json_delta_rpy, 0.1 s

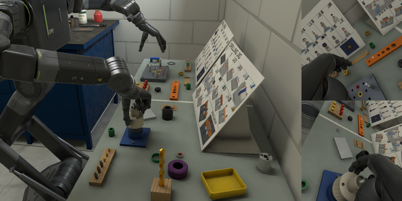R 434 -251 889, 0 0 -100, 35 94 0, 68, tips 15 5 124, 24 88 126, 7 88 125, -10 41 64, -22 40 57. L 429 271 972, 0 0 -100, -100 0 0, 96, tips 15 12 123, 21 -106 124, 4 -106 125, -13 -107 122, -28 -104 102. Base. Camera 589 -980 1334, -12 88 -46, 99 13 -1

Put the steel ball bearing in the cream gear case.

{"right": {"position": {"x": 0.5, "y": -0.2, "z": 3.1}, "ring": {"ring_x": 0.0, "ring_y": 0.0, "ring_z": 1.3}}}
